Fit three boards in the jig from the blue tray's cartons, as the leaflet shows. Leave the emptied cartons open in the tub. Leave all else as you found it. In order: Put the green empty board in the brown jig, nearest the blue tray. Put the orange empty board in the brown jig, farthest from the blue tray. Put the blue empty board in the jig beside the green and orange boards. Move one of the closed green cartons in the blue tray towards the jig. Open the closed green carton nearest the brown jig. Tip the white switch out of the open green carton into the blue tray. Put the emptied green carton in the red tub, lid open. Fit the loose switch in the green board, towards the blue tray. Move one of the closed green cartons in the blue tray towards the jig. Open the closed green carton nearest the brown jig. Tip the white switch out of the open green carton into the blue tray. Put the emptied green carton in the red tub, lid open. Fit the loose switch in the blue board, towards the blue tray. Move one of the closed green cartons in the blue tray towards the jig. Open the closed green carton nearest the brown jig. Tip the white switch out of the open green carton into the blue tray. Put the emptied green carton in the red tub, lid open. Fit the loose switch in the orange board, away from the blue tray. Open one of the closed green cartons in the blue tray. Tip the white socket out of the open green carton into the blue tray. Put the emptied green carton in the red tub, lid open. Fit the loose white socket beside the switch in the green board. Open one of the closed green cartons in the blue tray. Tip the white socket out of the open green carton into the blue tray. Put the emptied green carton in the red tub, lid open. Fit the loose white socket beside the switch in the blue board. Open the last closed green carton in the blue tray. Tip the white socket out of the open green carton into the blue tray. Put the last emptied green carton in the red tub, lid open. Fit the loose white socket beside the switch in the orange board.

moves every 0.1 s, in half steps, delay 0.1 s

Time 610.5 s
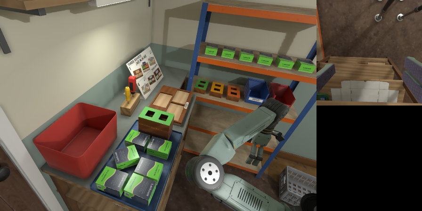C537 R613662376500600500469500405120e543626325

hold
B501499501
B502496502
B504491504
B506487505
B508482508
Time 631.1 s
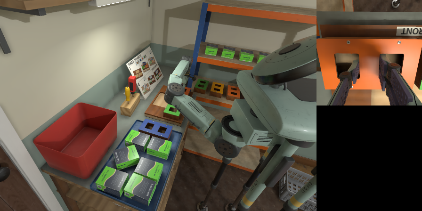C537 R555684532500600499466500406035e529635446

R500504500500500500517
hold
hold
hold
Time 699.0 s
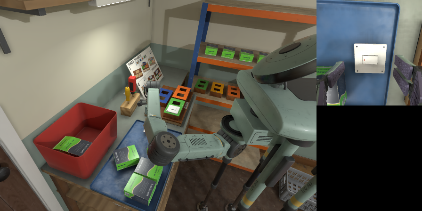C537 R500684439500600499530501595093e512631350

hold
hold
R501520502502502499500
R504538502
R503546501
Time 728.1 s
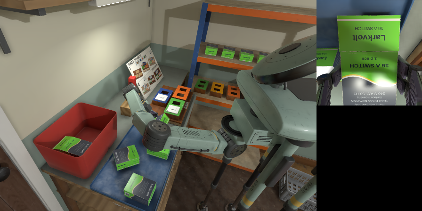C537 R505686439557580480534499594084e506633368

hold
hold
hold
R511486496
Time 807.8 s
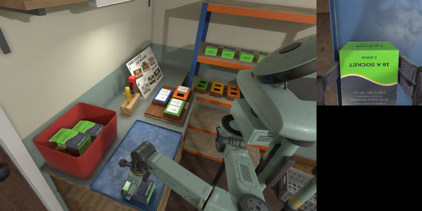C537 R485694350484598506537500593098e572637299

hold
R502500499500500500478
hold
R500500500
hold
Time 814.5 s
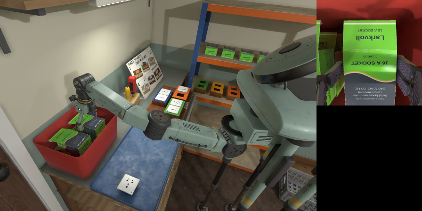C537 R417661417483598505531500595094e507625380

R531418470
R552438445498500497500
R569456424499502494500
R585472407498502492500
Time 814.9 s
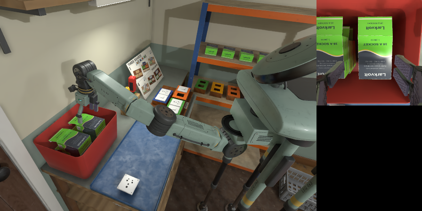C537 R426647408485599504532501595094e512617368

R592484403498502492500
R592500403497502490500
R592516403499502489500
R588536408499502489500
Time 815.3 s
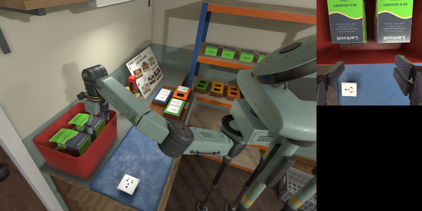C537 R445646388490599502533501594094e524614342

R585554410499502489500
R582566414499502491500
R581574417499502491500
R580578418498502492500
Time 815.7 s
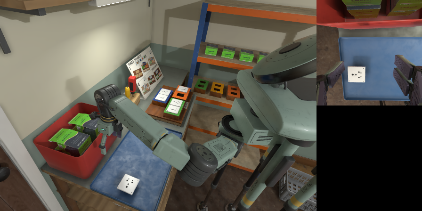C537 R462658371494600501535501594094e539619322

R580580418498502492500
R572580424499502491500
R562578435
R542578457499502494500
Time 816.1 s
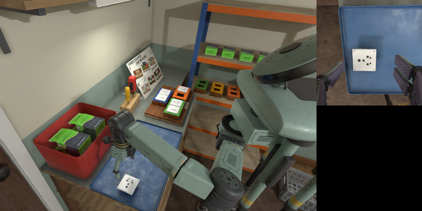C537 R477674355499600500536500593094e554626309

R526572473
R510544490
R502516496
hold
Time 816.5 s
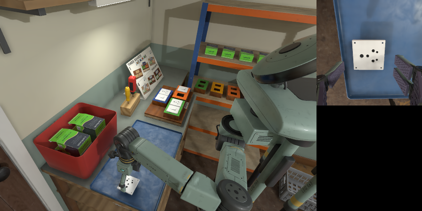C537 R480684352500600500536500593094e557631305

R501500502
R498502501
R494504501
R488510502500498500500
R489524501
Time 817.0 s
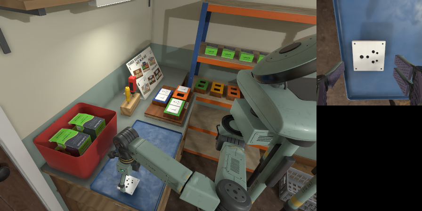C537 R479685352500600500536500593094e556631306

R496536500
R500540500
R500536500
R500522500
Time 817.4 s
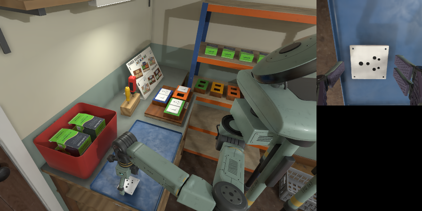C537 R479692352501600500536500593094e555635305

hold
hold
hold
R500500500501500502460
R500500500501500502460
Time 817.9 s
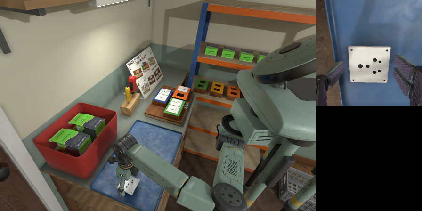C537 R479693352500600500536500593094e555635305

R500500500500500500460
R500500500500500500460
R500500500500500500460
R500500500500500500490
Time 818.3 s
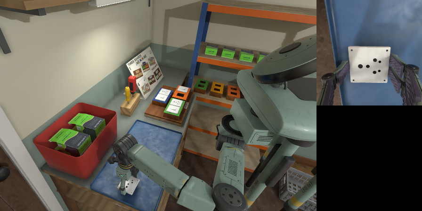C537 R479693352500600500536500593075e556635305

R500500500500500500490
R500500500500500500490
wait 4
R509492520502506499500
R526476557502516499500
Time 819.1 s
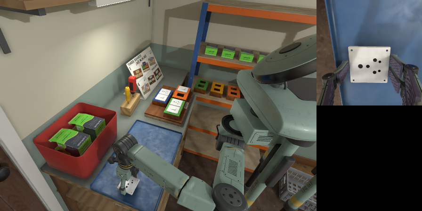C537 R479693353500600500536500593074e556635305

R541466592501524502500
R550468612501528502500
R552474620503530501500
R553478622504532500500
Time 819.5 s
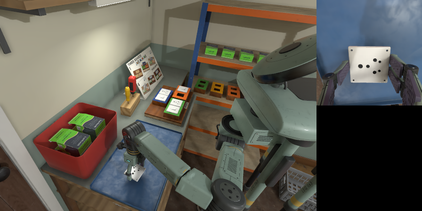C537 R487687372499600501551500586074e551631309

R553478622505532501500
R553478622505532501500
R555478625504532500500
R553478622503532501500
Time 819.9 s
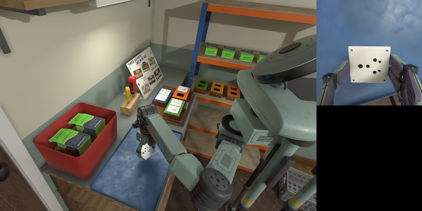C537 R498683397498600503570499572074e540627317

R553478622504532502500
R552478620504532502500e430488575
R554476623504532502500e418514586
R555476625504532502500e419514600
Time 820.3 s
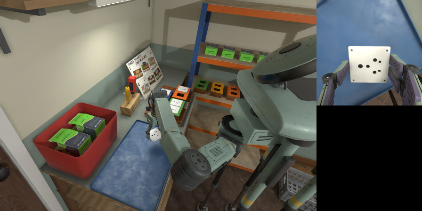C537 R509678422498600505584499554074e525624333

R553478622504532502500
R556478622504532502500
R552478620504532502500e446506623
R554478623504532502500e449514633
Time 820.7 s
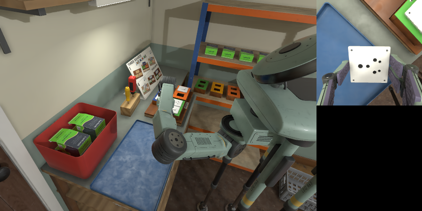C537 R520674447497600507594500534074e513623356

R553482624505532504500e466502634
R553484622503532505500
R555486625503532505500
R554492623503532505500
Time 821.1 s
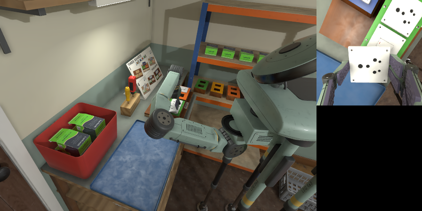C537 R531670473497600509599502511074e508622385

R554496623506532506500e507516632
R554498623506532506500e512532634
R552504623503532505500e525526628
R550508619503532505500
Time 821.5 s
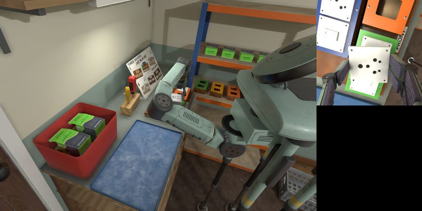C537 R542669498496599512599506488074e511625412

R547514611504528507500
R539524593503524505500
R525524564504516502500
R509514532504508502500
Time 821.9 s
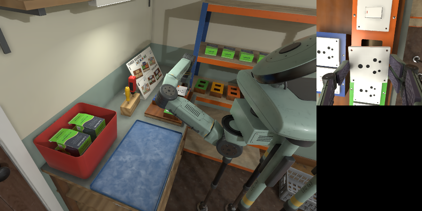C537 R552673520495599513595509469074e519628431

hold
hold
R497500499
hold
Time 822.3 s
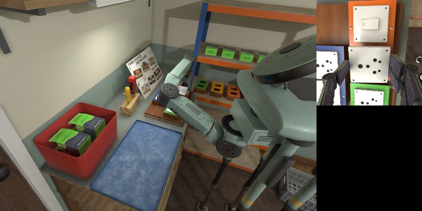C537 R552674522494599515594510468074e519628431

hold
R500504500
R501508497
R501512497
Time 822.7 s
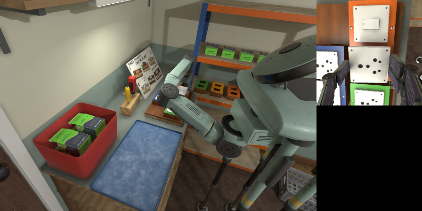C537 R552675522494599515594510468074e519628431

R499512498
R501508497
R503504494
R504502495496502498500
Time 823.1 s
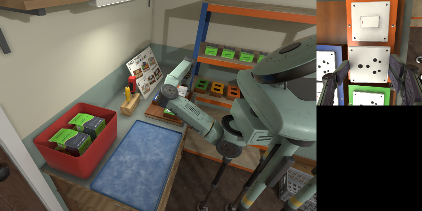C537 R552677521494599515594510468074e518629431

R500504500488502495500
R499506505484500493500
R499508505484500496500
R499510505486500496500
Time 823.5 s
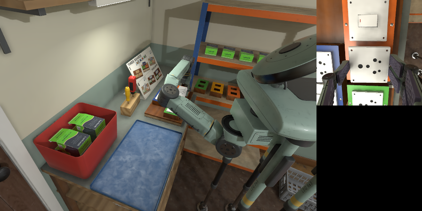C537 R552678521498600506594504467074e521630435

R499510505491500496500
R498512504495500499500
R499512503
R498512501
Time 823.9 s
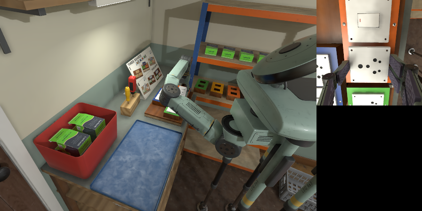C537 R552680522500600501594501467074e522631437

R498510501
R498510501
R500508500
hold
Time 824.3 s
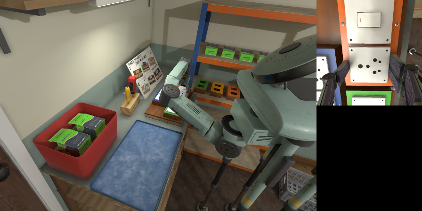C537 R552682522500600501594500467074e522632438

hold
R500500500
hold
hold
hold
